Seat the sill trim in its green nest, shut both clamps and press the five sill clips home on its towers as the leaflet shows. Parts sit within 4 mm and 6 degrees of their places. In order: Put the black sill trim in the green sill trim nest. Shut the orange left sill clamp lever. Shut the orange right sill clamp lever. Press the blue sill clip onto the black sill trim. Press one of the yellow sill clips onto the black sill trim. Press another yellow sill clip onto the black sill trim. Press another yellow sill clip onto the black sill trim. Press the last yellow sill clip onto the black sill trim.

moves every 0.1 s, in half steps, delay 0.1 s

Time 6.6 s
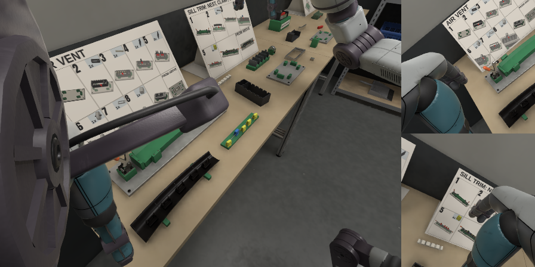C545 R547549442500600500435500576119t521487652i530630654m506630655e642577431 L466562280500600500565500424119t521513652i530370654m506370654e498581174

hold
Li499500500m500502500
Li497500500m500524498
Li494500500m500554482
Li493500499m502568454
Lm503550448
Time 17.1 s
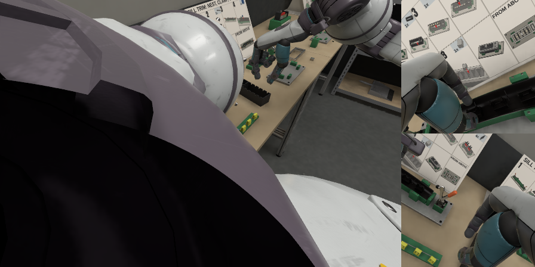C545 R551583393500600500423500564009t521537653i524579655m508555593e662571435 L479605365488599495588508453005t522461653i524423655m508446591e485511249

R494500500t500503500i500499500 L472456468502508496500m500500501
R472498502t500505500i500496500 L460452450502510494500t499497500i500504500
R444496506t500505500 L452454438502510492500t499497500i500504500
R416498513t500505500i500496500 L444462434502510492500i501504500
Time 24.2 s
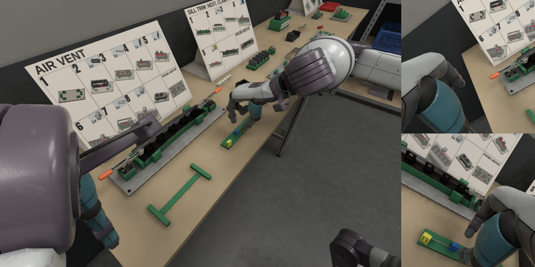C545 R532610369494600505428492569010t521537653i523579655m509555593e634586427 L453578286500600500577500436083t521514652i522374654m509446593e500575170

R496528492t500501500i500499500
R498520498t500504500i500495500
R500510500
R500504500t500504500i501495500
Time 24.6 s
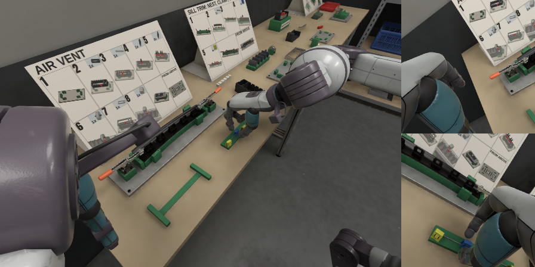C545 R530616366494600505428492569008t521538653i523578655m509555593e632589426 L453578286500600500577500436083t521514652i522374654m509446593e500576170

Rt500503500i501495500
Rt500503500i501495500
Rt500503500i500495500
R500494500t500499500i500499500
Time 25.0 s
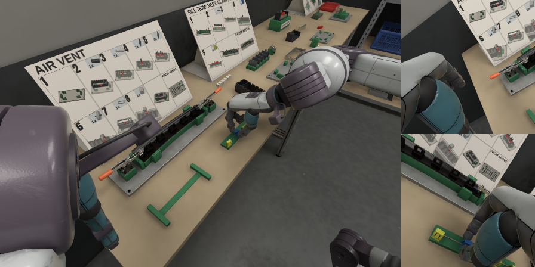C545 R530616366493600505428492569001t521542653i524572655m509555593e632590426 L453578286500600500577500436083t521514652i522374654m509446593e500576170

R500484500t501504499i501494498m500500499
R500468498t501510497i502489496m500499496e492472504
R500460498t501514496i502487495e492452506
R500470500m500500496e496462506
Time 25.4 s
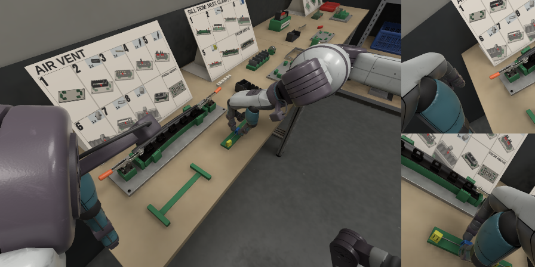C545 R530613366493600505428492569000t522542653i525570655m509554592e631587426 L453578286500600500577500436083t521514652i522374654m509446593e500576170

Rt502514496i502488496m500500496e498484502
Rm500500496
Rm500500496
Rm500500496
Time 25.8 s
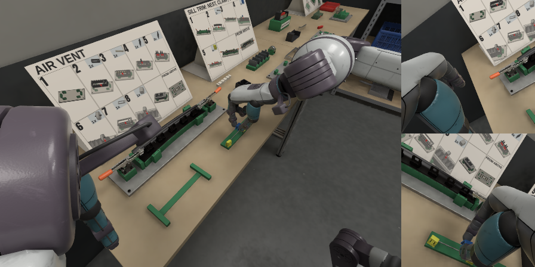C545 R530609366494600505428492569000t521544653i525570655m509554586e631582427 L453578286500600500577500436083t521514652i522374654m509446593e500576171

R492496498
R468484494i502487495m500500496
R440474488500502500500e450454484
R418472485e434434476
